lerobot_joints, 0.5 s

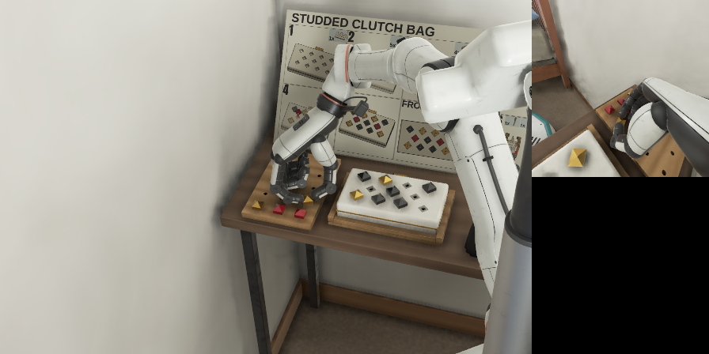R joints 1 40 80 13 91 -115, 614 130 2, -34 4 -94, 21 98 -4, 4, tips 24 47 155, 26 83 157, 9 61 105, -14 57 94, -30 56 84. Torso joints 355. Camera -431 504 1026, 73 -21 -65, -34 -94 -9
{"j1.pos": 1.4, "j2.pos": 40.1, "j3.pos": 79.8, "j4.pos": 12.6, "j5.pos": 90.5, "j6.pos": -114.7, "grip.pos": 3, "thumb_x.pos": 24.4, "thumb_y.pos": 46.9, "thumb_z.pos": 154.5, "index_x.pos": 25.8, "index_y.pos": 82.6, "index_z.pos": 156.8, "middle_x.pos": 9.3, "middle_y.pos": 61.5, "middle_z.pos": 105.3, "ring_x.pos": -14.2, "ring_y.pos": 57.1, "ring_z.pos": 93.8, "little_x.pos": -30.3, "little_y.pos": 55.8, "little_z.pos": 84.5, "t1.pos": 355.0}

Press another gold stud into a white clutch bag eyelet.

{"j1.pos": 1.4, "j2.pos": 40.1, "j3.pos": 79.8, "j4.pos": 12.6, "j5.pos": 90.5, "j6.pos": -114.7, "grip.pos": 0, "thumb_x.pos": 25.3, "thumb_y.pos": 52.9, "thumb_z.pos": 152.2, "index_x.pos": 26.5, "index_y.pos": 76.5, "index_z.pos": 154.3, "middle_x.pos": 9.4, "middle_y.pos": 61.0, "middle_z.pos": 95.5, "ring_x.pos": -14.2, "ring_y.pos": 57.1, "ring_z.pos": 86.6, "little_x.pos": -29.4, "little_y.pos": 56.9, "little_z.pos": 77.4, "t1.pos": 355.0}
